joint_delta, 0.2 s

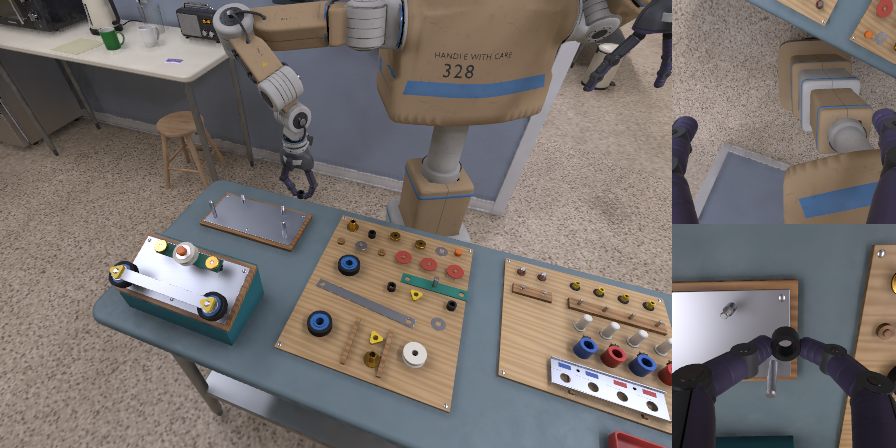R joints 96 102 -121 136 -73 -18 62, 142 -460 1000, 0 1 -100, 51 86 1, 15, tips 0 -15 146, 0 17 146. L joints 147 27 -102 115 -84 52 -95, 282 200 1341, 0 0 -100, 0 -100 0, 126, tips 0 75 146, 0 -74 147. Torso joints 671. Base. Camera 915 -449 1653, -70 8 -71, 11 99 0

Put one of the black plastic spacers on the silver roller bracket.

R441553537460534505429486t500513495i500482492 L501499499498499501497500 T499 B500500500
